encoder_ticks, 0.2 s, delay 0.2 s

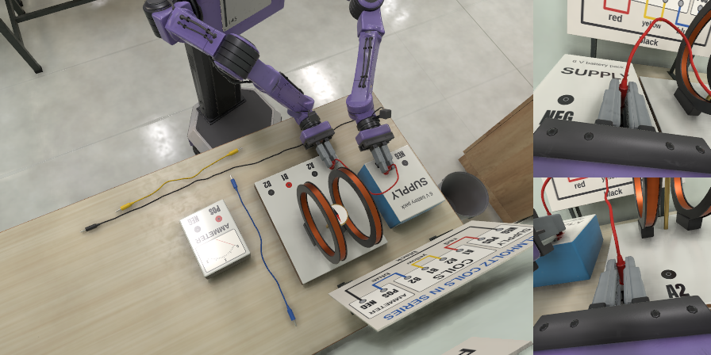R joints 107 -4 31 92 -3 98 117, 645 -84 56, 97 -23 -10, -23 -97 0, 11. L joints 80 17 79 65 -30 34 105, 772 6 109, 93 -36 -10, -36 -93 0, 11. Torso joints 731. Base. Camera 846 -562 1059, -27 27 -93, 64 77 4
3271,2002,2401,3093,2018,3158,3380,11,2955,2243,2944,2789,1705,2440,3245,11,731,0,0,2048

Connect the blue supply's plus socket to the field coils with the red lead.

3270,2000,2401,3091,2017,3160,3381,28,2954,2243,2945,2789,1702,2441,3246,23,731,0,0,2048
